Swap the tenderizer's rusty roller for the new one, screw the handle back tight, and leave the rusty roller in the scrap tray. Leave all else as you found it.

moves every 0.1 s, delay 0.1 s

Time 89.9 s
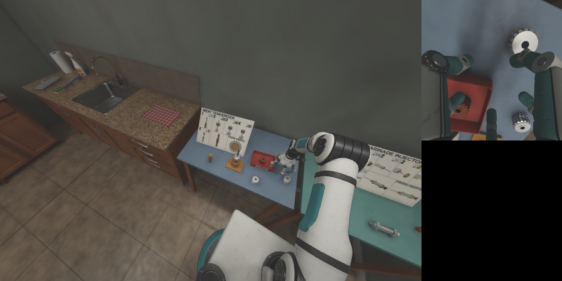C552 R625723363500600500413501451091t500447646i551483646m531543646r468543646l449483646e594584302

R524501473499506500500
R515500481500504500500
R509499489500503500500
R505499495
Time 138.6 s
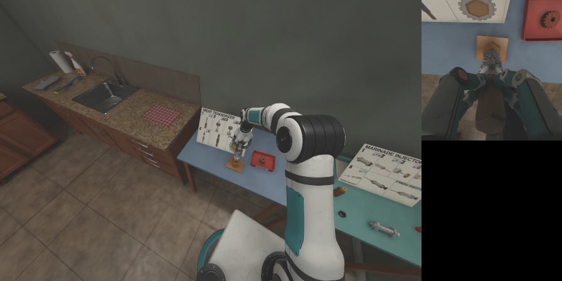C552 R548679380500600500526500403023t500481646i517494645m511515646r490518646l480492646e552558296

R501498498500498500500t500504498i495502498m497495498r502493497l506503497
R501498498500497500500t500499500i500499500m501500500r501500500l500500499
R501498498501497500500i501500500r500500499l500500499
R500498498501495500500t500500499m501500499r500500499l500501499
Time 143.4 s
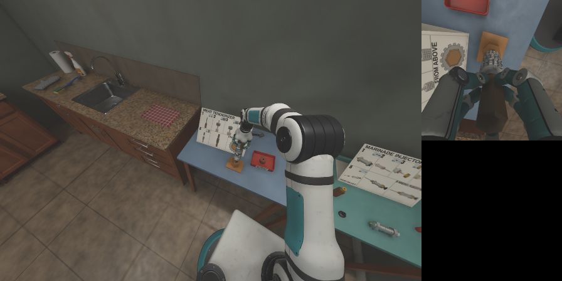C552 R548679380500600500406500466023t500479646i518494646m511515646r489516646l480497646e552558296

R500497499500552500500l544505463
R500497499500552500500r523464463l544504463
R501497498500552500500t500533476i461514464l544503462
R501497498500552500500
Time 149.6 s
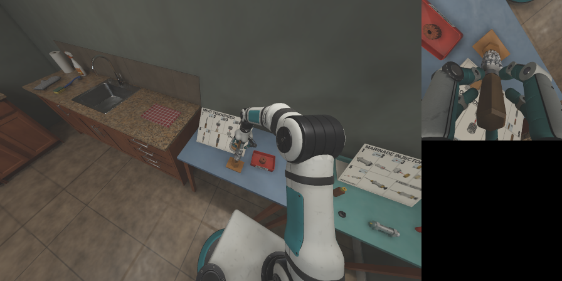C552 R548679380500600499408500539044t500470647i529491646m517524646r482525647l471491646e552558296

R500499499500448500500
R500499498500448500500
R501499498501448501500
R501498498501448501500
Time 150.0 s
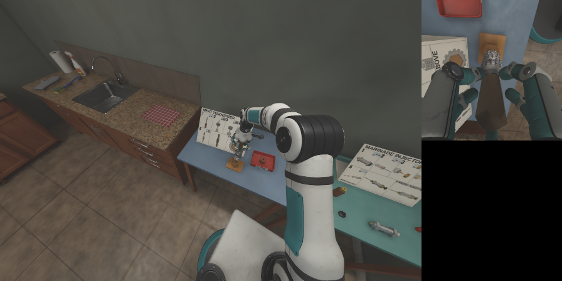C552 R547679380501600499412500452044t500470647i529491646m517524646r482525647l471491646e552558296

R501498498500448500500
R500499499500458499500
R500499499500479500500
hold
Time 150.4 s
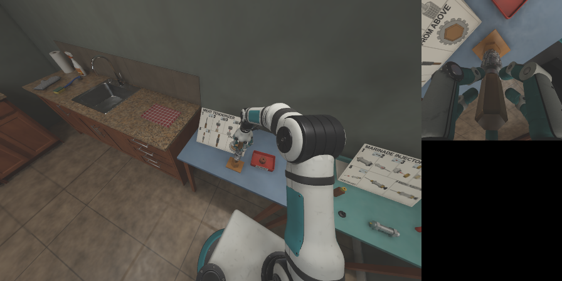C552 R548679380501600500461500408044t500470647i529491646m517524646r482525647l471491646e552558296

hold
hold
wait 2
R500500498
R500501499
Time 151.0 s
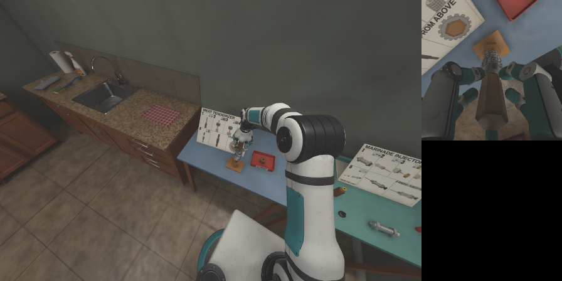C552 R548679380500600500462500408044t500470647i529491646m517524646r482525647l471491646e552558296

hold
hold
hold
R501498498500501500500t500504499i498500500m499498500r502498500l503501500
R501499498500502500500t500507499i495501500m497495500r504495500l506502500
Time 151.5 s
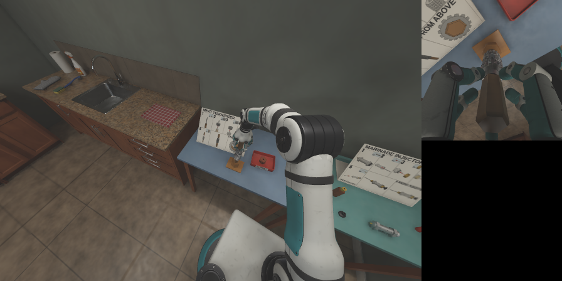C552 R548679380500600500462500408044t500470647i529491646m517524646r482525647l471491646e552559296

R500499498501503500500t500510500i492502500m495493500r506492500l509503500
R500499498501505500500t500510500i490503500m494491500r507491500l511503500
R500498499500511500500t500504500i491503500m497496500r503496500l505502500
R501499498500519500500t500499500i501500500m500500499r502498500l505502500
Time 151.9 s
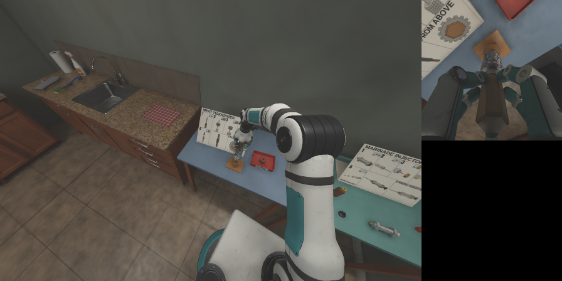C552 R548679380500600500455500411028t500479647i522492647m514519647r487518647l480493647e552558296

R501500498500533500500t500514492i483506490m489485489r511484489l517505490
R500499498500546500500t500526484i468511476m480472476r520472475l532510476
R500499499500551500500t500534475i458514462m474464463r525464461l541513461
R500498499500552500500r524465463l540512463
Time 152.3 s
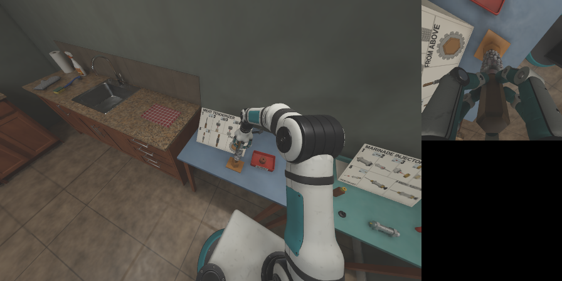C552 R548680380500600500415500448024t500480646i521493646m512517645r489516646l482495646e552559296

R500498498500552500500i459514463l539512464
R500497498500552500500i459515464m476464465
R500497498500552500500t500531477i464519467m476463464l538512465
R501497498500552500500
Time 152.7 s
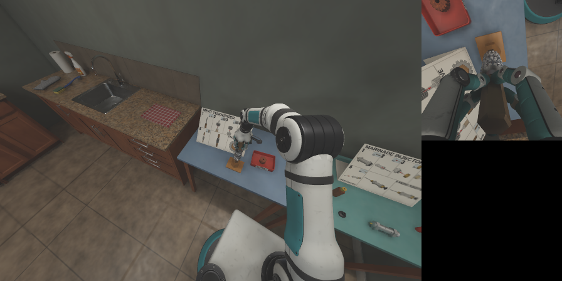C552 R548680380500600499403500524023t500482645i517489644m512518645r489516646l483495645e552559296

R501497498500552500500i466521468m476463464
R501497499500552500500
R500497498500552500500
R500497498500552500500i466522467m477463464
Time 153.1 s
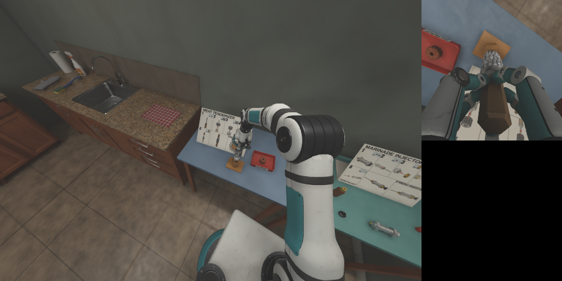C552 R548680380499600500449500586023t500482645i517489644m512518645r489516646l483495645e552558296

R500497498500552500500
R500497498500552500500i466523467r524465463l538511465
R500497499500552500500
R500497499500552500500i467524467
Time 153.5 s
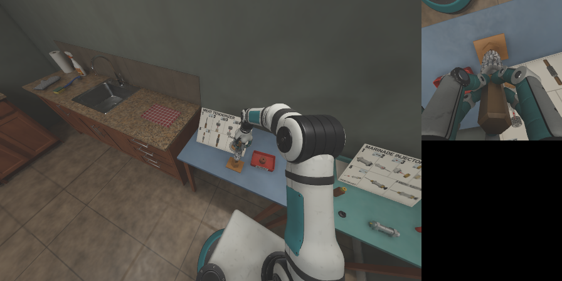C552 R548680380499600500526500597023t500482645i517489644m512518645r489516646l483495645e552558296

R500497498500552500500
R500497498500552500500
R500498498500552500500t500530478i467525467m478462464r523464463l538511466
R500498498500553500500
